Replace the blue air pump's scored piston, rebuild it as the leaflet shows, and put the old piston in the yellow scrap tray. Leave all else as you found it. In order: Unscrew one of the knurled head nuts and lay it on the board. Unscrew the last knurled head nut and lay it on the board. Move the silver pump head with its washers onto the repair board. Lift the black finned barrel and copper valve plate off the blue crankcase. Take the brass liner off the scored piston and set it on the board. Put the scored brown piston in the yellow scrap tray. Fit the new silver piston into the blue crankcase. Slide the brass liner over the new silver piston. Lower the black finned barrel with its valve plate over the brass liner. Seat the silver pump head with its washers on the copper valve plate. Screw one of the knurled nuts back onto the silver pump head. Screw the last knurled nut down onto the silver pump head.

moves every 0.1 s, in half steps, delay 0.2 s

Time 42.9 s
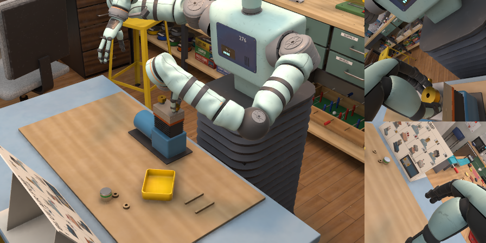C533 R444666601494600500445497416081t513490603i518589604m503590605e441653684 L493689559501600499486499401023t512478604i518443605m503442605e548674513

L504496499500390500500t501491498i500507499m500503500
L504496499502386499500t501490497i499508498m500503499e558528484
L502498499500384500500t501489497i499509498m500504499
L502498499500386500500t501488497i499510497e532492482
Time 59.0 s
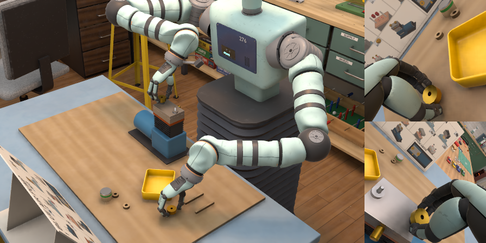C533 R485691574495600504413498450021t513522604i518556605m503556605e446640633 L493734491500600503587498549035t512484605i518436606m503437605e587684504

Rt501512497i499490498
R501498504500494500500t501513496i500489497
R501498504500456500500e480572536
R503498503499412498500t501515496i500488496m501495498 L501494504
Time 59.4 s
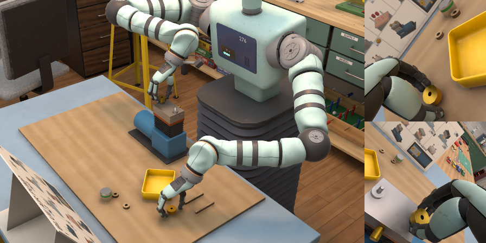C533 R485691574495600504414498448021t513522604i518556606m503556605e446641633 L493734491500600503587498549038t512486605i517435606m503436605e587684504

R501498504499390498500t501516495i499487496m501494498 L499486504
R499498504498384501500 L501478504
R501498504498384501500i499488496e508596560 L503468501
R501498502497384499500 L501460502
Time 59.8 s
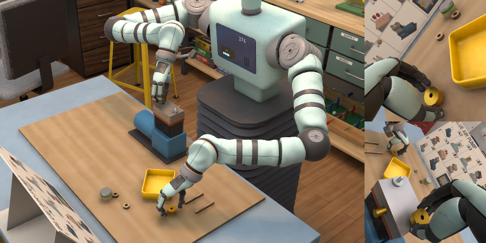C533 R483691575495600501474499403021t513522604i518556605m504556605e442666649 L492732492501600503587498549038t512486605i517435606m503436605e587683503

R501498502497384497500e514550506 L501466502
R499498503497386499500 L501478502
R501498502500386500500e511508455 L500488500
R501498502500386500500
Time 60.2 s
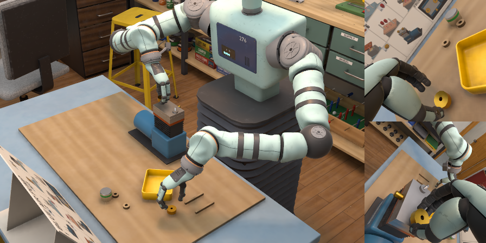C533 R481691574498600495567498425021t513523604i518556605m504556605e444677651 L492725491500600502587498549038t512486605i517435606m503435605e587680502

R501498502500384500500
R503498501500390500500t501513496i499490497m500495498e515462426
R502496499500430500500t500505499i500496499m500498499
R502496499501482502500t499500500i500501500m500501500
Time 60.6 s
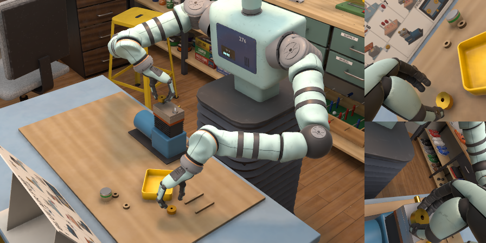C533 R481691573503600495600497492021t513522604i518555605m504555605e447672637 L492725491501600503587498549038t512486605i517435606m503435605e587680502

R501498502501542502500t499499500i500501500m500502500
R501498502501590502500t499499500i500502500m500503500e490536555
R501498504501610502500t500499500i500503500m500503500
R501498504501614502500t500496500i500505500m500506500e489520564
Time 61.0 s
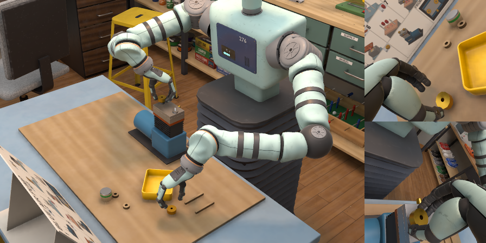C533 R481691573500600495591498458026t513519604i518558605m503557605e446675641 L492725491500600503587498549038t512486605i517435606m503435605e587680502

R501496504498614501500t500495500i500505500
R501496504498614501500t500497500e489490539
R501498502500614500500
R503498501498614501500t500504500i499498500m500498500e490454488
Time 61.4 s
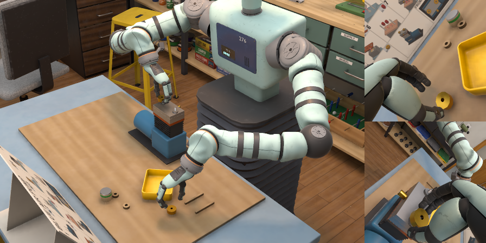C533 R482691575496600497536499407034t513515604i518562605m503562605e443675653 L492725491500600503587498549038t512486605i517435606m503436605e587680502

R503496501499612503500t500506500i499495500m500496500
R503496501501612502500m500496500
R503496501500614500500t500504500i500495500m500496500
R501494502499608503500t500504500i500499500m500496500
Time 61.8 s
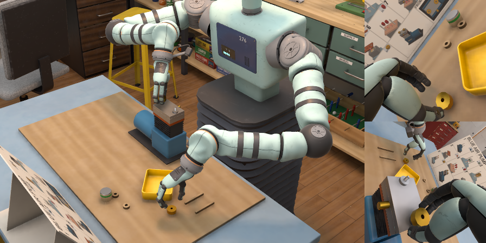C533 R484691575495600501452499412027t513520604i517559605m503559605e441660645 L492725491501600503587498549038t512486605i517435606m503435605e587680502

R499494503499572503500t500501500m500501500e526412442
R499494503501524502500t501505499i500496499m500499500
R501496504502462499500t502512497i500491498m500498499
R501498504502412499500t502517495i500488497m500495498
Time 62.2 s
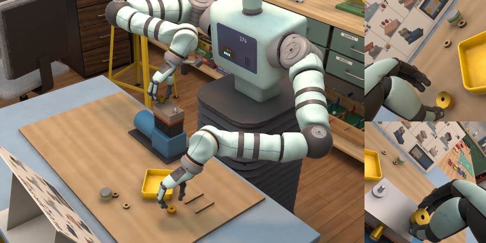C533 R485691574495600503414498448025t512521605i518558605m503558605e445642634 L493725491500600503587498549038t512486605i517435606m503436605e587680502

R497498505500390500500m500495498e481640586
R497498505498384501500t501516495i499489497m500494498
R499498503498384501500t500516495e506596561
R499498503498384501500i499488497
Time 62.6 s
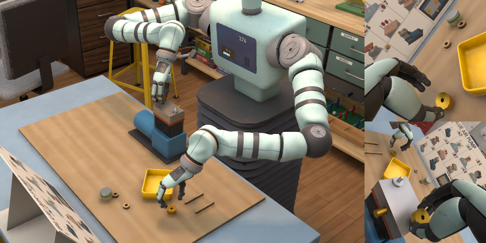C533 R483690575495600501473499404021t514523604i518557605m503557604e442666649 L492725491500600503587498549038t512486605i517435606m503435605e587680502

R498498501497384499500m501495499e513548507
R498498501499384498500
R498498501499384498500e514510456
R500498500499384498500
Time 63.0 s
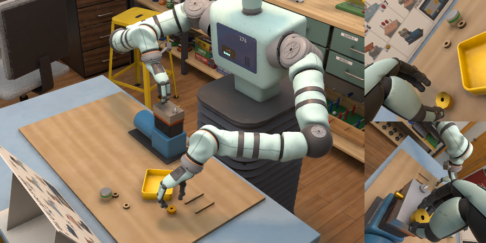C533 R481690575497600496557499418021t514523604i518556605m503557605e444676651 L492725491500600503587498549038t512486605i517435606m503435605e587680502

R502498499499384498500
R502496499499388498500t499513496i499491497m500496499e515466426
R502496499497428499500t499505499i500497499m500499500
R504498499498482501500t500499500i500501500m500501500
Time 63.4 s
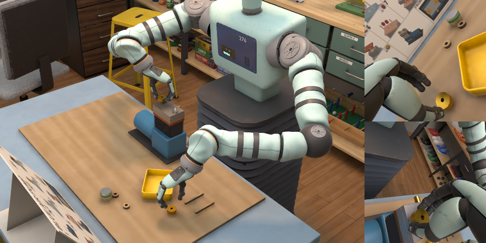C533 R481690573503600495600497497021t515523604i518556605m503556605e447672637 L492725491501600503587498549038t512486605i517435606m503435605e587680502

R503498501501540502500i500501500m500502500
R503498501501588502500t499499500i500502500m500503500
R501498504500610500500t500499500i500503500m500503500e489532566
R501496504497614499500t500496500i500506500m500505500
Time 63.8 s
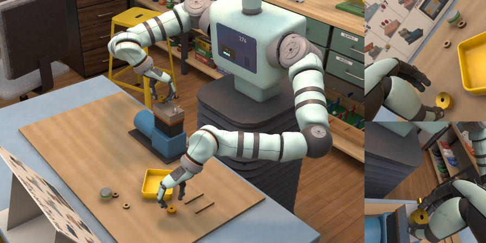C533 R481691573500600495594499467025t514520604i518558605m503558605e446674641 L492725491500600503587498549038t512486605i517435606m503435605e587680502

R501496504498614501500t499495500i500505500e489506554
R501498504500614500500t499496500
R503498501498614501500t499498500i500501500e488470514
R503496501498612501500
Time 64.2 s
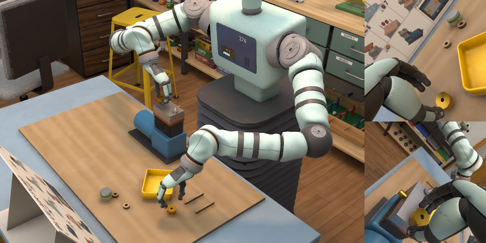C533 R482691575496600497535499406034t514516605i518563605m503563605e443674653 L492725491500600503587498549038t512486605i517435606m503435605e587680502

R503496501498612501500t499500500
R503496501500614500500t499503500i500497500m500498500e501412435
R504496501500614500500t499505500i500495500m500495500
R502494499499610503500t500505500i500495500
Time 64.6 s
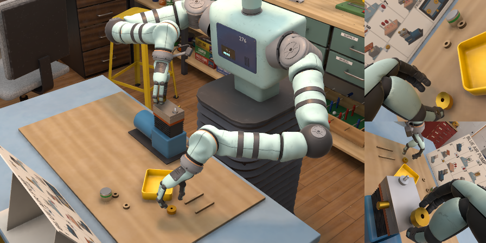C533 R484691575495600501451499413034t513516604i518563605m503563605e441659645 L492725491501600503587498549038t512486605i517435606m503435605e587680502

R498494501499572503500t500505500i500495500m500495500
R499494503501526502500t500504500i500495500m500495500
Rt500502500i500499500m500501500
Rt501507498i499495498m500499499
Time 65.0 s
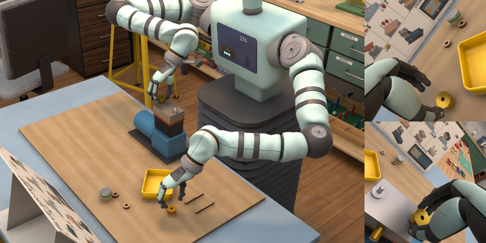C533 R485690574495600503413497450024t513520605i518557606m503557605e446640633 L493725491500600503587498549038t512486605i517435606m503435605e587680502

R501498504500494500500t501514496i499492497m500497498
R503498503501456497500t501516495i499490497e480572536
R503498503501410497500m500496499
R499498504499390498500t501513497m500495499
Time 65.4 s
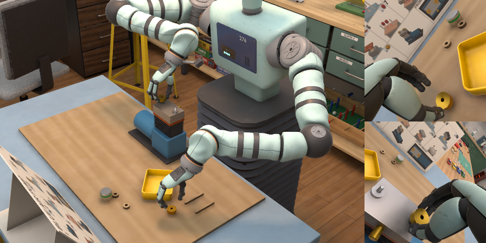C533 R485690574495600504421499438022t513523604i518557605m503557604e444646636 L493725491500600503587498549038t512486605i517435606m503435605e587680502

R499496504498386501500t501512497
R499498503498384501500t500512497e506596559
R501498502497384499500t499512497m501496499
R501498502497384499500e513548507
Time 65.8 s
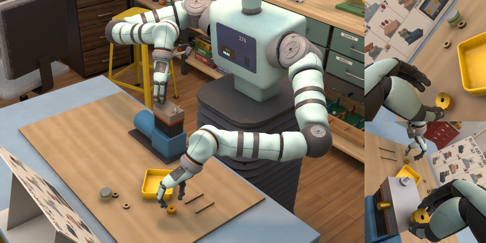C533 R483690575495600499507499400021t514523604i518557605m503556605e442670651 L493725491500600503587498549038t512486605i517435606m503435605e587680502

R498498501497384499500
R500498500499384498500e514510456
R502498499501384497500t498512497
R502496499501384497500e513476429
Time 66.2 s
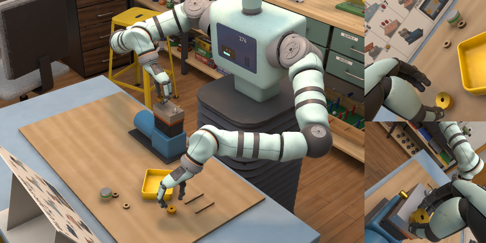C533 R481690574499600495581498442021t514522604i518556605m504556605e445677648 L492725491500600503587498549038t512486605i517435606m503435605e587680502

R503496501499390498500t498510497i500493498m500497499
R503496501500430500500t500504499i500498499m500499499
R503496501501482502500t501500500i500501500m500501500
R503496501501542502500t500499500i500501500
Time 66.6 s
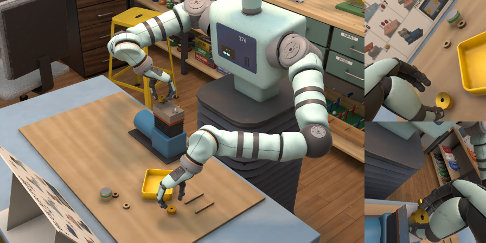C533 R481690573503600495600497500022t514522604i518556605m503556605e447671636 L492725491501600503587498549038t512486605i517435606m503435605e587680502

R503498501500590500500t500499500i500502500m500502500e491536553
R501498504500608500500t500498500i500502500m500503500
R501496504500614500500t500496500i500505500m500505500e489520564
R501496504498614501500
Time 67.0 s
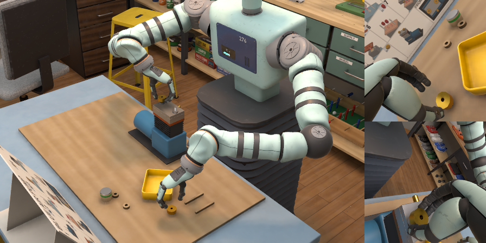C533 R481690573499600495586498448026t514519605i518559605m504558605e445675645 L492725491500600503587498549038t512486605i517435606m503435605e587680502

R503498501498614501500t499497500m500503501e489490537
R503498501500612500500
R503498501500612500500t499504500i500499501m500499501e490454488
R503496501498614501500t499506500i500496500m500495500
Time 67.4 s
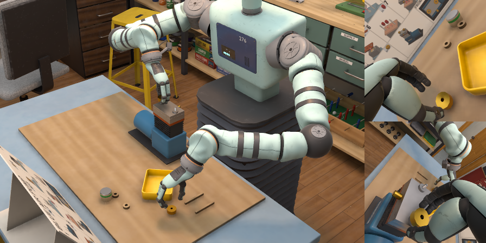C533 R482691575495600498515499401034t513516605i518563605m504562605e442672653 L492725491501600503587498549038t512486605i517435606m503435605e587680502

R503496501498614501500m500494500
R503496501500612500500t500506500i500494500m500494500
R503496501501608502500m500496500
R501496502499572504500t500500499i500495500m500499499
